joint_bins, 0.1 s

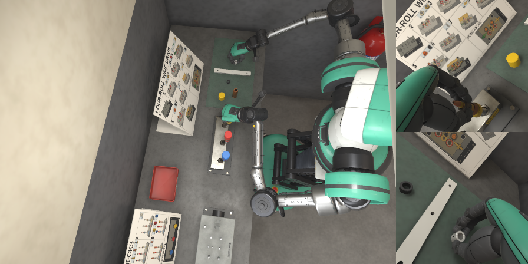R joints 27 91 -50 103 67 -27 27, 451 -462 18, 0 0 -100, 100 0 0, 10, tips 14 34 124, 24 59 125, 7 59 125, -10 43 55, -22 42 51. L joints 67 16 -68 108 35 -91 56, 456 -83 160, 0 0 -100, -94 35 0, 9, tips 16 -34 124, 24 -55 125, 7 -60 125, -10 -42 56, -22 -42 51. Torso joints 280. Base. Camera 493 336 1281, 8 -28 -96, -99 -13 -5

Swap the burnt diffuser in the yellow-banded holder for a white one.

128 128 128 128 128 128 128 0 128 128 128 128 128 128 128 128 128 128 128 128 128 128 128 129 128 129 128 129 127 128 0 128 128 128 128 128 128 128 128 128 128 128 128 128 128 128 128 128 128 128
